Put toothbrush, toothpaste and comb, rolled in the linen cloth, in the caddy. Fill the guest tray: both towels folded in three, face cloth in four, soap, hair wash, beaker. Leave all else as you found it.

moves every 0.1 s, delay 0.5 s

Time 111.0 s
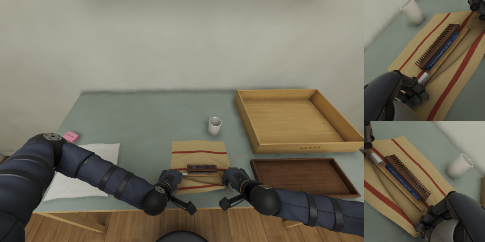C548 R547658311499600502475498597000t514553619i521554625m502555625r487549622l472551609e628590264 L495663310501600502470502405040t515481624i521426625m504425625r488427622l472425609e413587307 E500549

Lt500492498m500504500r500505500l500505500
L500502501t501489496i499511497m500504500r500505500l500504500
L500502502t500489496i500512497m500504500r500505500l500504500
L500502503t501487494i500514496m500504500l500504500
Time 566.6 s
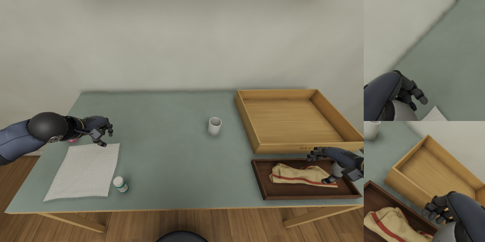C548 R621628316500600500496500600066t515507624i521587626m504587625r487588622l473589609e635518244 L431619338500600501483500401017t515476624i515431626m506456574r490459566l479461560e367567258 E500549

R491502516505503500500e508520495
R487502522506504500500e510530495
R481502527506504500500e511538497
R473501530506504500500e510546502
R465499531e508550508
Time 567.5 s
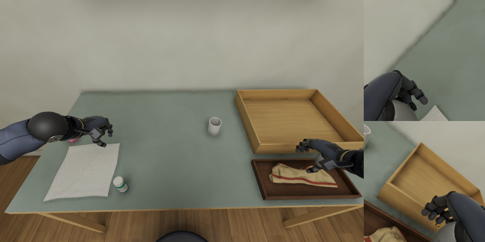C548 R611629329500599511504489599066t515507624i521587626m504587625r487588622l473589609e640536243 L431619338499600501483500401017t515476624i515431626m506456574r490459566l479461560e367567258 E500549

R447484512495488499500e491531534
R453484506495487499500
R461485503496488498500
R471488501497490498500
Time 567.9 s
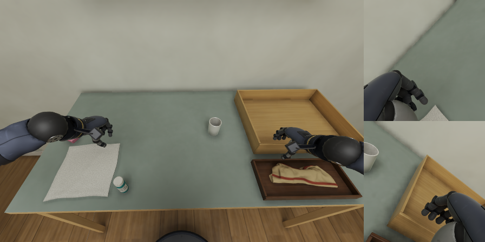C548 R591627340498600509500491600066t515507624i521587626m504587625r487588622l473589609e640558251 L431619338499600501483500401017t515476624i515431626m506456574r490459566l479461560e367567258 E500549

R483492500499494499500
R493496499
hold
hold
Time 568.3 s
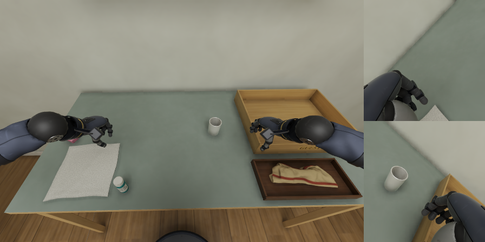C548 R570620343499600501481499598066t515507624i521587626m504587625r487588622l473589609e636569265 L431619338500600501483500401017t515476624i515431626m506456574r490459566l479461560e367567258 E500549

hold
hold
hold
hold
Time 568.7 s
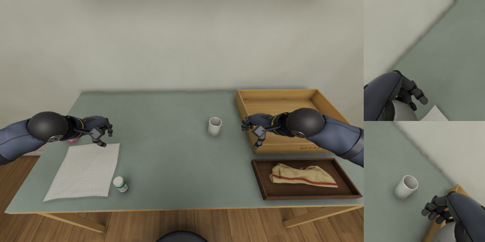C548 R566618343500600500476500597066t515507624i521587626m504587625r487588622l473589609e634571268 L431619338500600501483500401017t515476624i515431626m506456574r490459566l479461560e367567258 E500549

R501500500
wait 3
B500500498
B500500495
B500500490
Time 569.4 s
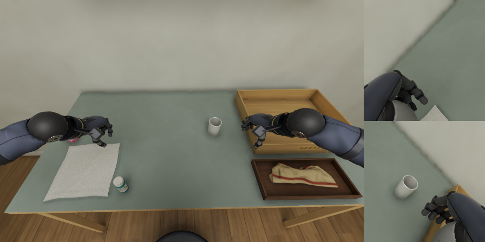C548 R566618343500600500476500597066t515507624i521587626m504587625r487588622l473589609e634570268 L431619338500600501483500401017t515476624i515431626m506456574r490459566l479461560e367567258 E500549

B500500485
B500500480
R501500499 L501500500 B500500475
B500500471
B500500467
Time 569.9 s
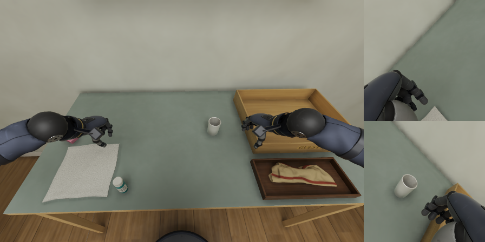C548 R566618343500600500476500597066t515507624i521587626m504587625r487588622l473589609e635570268 L431619338500600501483500401017t515476624i515431626m506456574r490459566l479461560e367567258 E500549

B500500463
B500500458
B500500454
R501500500 L501500500 B500500451
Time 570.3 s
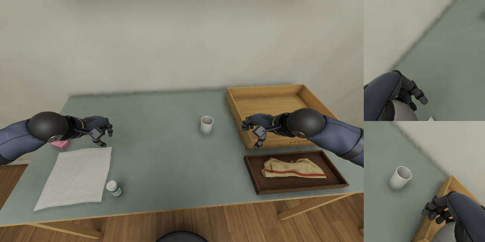C548 R566618343500600500476500597066t515507624i521587626m504587625r487588622l473589609e635570268 L431619338500600501483500401017t515476624i515431626m506456574r490459566l479461560e367567258 E500549

B500500447
B500500443
B500500440
B500500437
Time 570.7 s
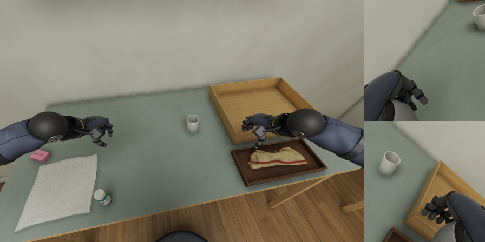C548 R566618343500600500476500597066t515507624i521587626m504587625r487588622l473589609e635570268 L431619338500600501483500401017t515476624i515431626m506456574r490459566l479461560e367567258 E500549

B500500433
B500500430
R501500499 L501499500 B500500427
B500500425
